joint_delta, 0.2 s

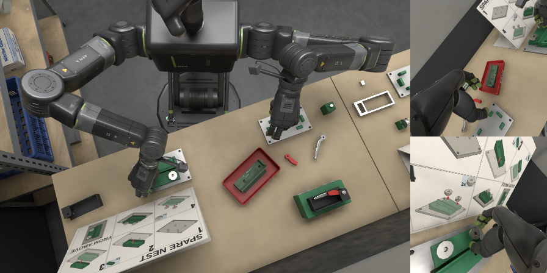R joints 132 29 -119 114 77 -81 112, 510 -137 60, -1 0 -100, 87 -49 0, 40, tips 15 19 124, 24 74 125, 6 74 125, -10 40 66, -21 39 59. L joints 138 75 -80 140 100 -95 62, 331 246 192, 0 0 -100, -100 8 0, 52, tips 15 -13 124, 23 -80 125, 6 -81 125, -10 -41 66, -21 -39 59. Torso joints 181. Base. Camera 574 45 1009, -23 0 -97, -1 100 0

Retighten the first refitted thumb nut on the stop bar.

R492513495512477525481499t500500500i501500500m500500500r500501499l500500499 L500500500500500500500499t500501500i500500500m500500500r500500500l500500500 B500500500
